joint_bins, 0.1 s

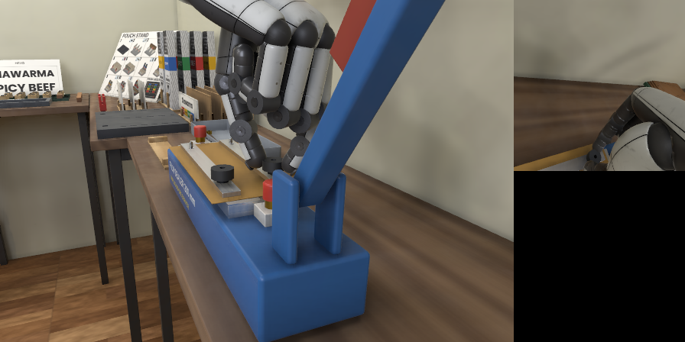R joints 13 -7 103 -40 63 25, 571 -167 102, 1 1 -100, 70 -71 0, 6, tips 22 48 176, 22 86 178, 10 64 89, -14 61 80, -31 60 72. Torso joints 204. Base. Camera 411 -507 205, 37 88 -31, 92 -39 0

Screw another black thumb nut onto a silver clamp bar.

120 137 119 105 156 158 0 128 128 128 128 128 128 128 128 128 128 128 128 128 128 128 128 128 128 128
